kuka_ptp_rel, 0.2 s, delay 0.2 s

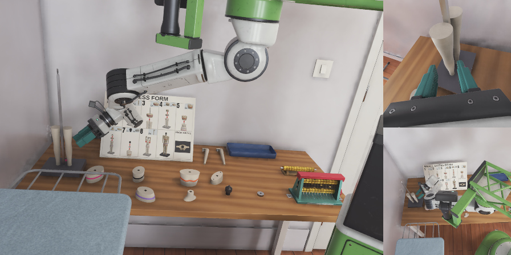R joints -28 72 125 80 145 94 -141, 932 97 129, 33 76 -56, 92 -40 0, 40. Torso joints 459. Base. Camera -2 776 683, 48 -79 -38, -82 -56 10

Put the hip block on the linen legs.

PTP_REL {A1 2.31, A2 -3.59, A3 -4.76, A4 -3.30, A5 -4.90, A6 5.75, A7 -5.50}
GRIP(80.2)
